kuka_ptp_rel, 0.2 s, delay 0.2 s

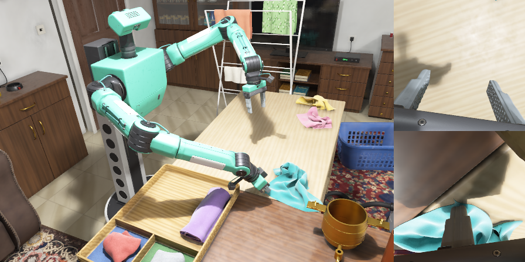R joints 87 29 -114 62 -61 32 -30, 812 -169 797, 39 45 -81, -76 65 -1, 0. L joints 117 29 -120 92 108 -66 30, 657 139 1002, 16 -7 -98, -42 -91 -1, 80. Torso joints 582. Base. Camera 1064 -1143 1668, -43 75 -51, 88 47 -7

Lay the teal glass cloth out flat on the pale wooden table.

R: PTP_REL {A1 0.15, A2 0.03, A3 -0.23, A4 0.41, A5 -0.26, A6 -0.24, A7 0.48}
